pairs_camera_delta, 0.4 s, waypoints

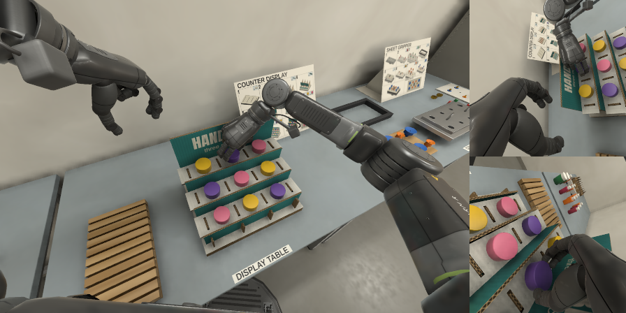R -8 -14 585, -25 44 86, -75 47 -46, 42, tips 16 18 124, 24 75 125, 6 74 125, -10 43 56, -22 42 51. L -185 -70 337, -19 57 80, -61 57 -55, 57, tips 15 -11 124, 24 -83 125, 6 -83 125, -10 -41 66, -21 -40 60. Base. Head 4 49. Camera 1473, 0 -66 -75

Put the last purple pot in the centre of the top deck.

R: position x=+0 y=+2 z=+3 grip=-15 thumb thumb_x=+1 thumb_y=+12 thumb_z=-2 index index_x=-1 index_y=-8 index_z=-1 middle middle_x=+0 middle_y=-5 middle_z=-2 ring ring_x=+0 ring_y=+0 ring_z=+0 little little_x=+1 little_y=+0 little_z=+0 | L: position x=+0 y=+0 z=+0 thumb thumb_x=+0 thumb_y=+0 thumb_z=+0 index index_x=+0 index_y=+0 index_z=+0 middle middle_x=+0 middle_y=+0 middle_z=+0 ring ring_x=+0 ring_y=+0 ring_z=-1 little little_x=+0 little_y=+0 little_z=+0 | base forward=+0 left=+0 turn_left=+0.0 | head pan=+0.1 tilt=+0.0
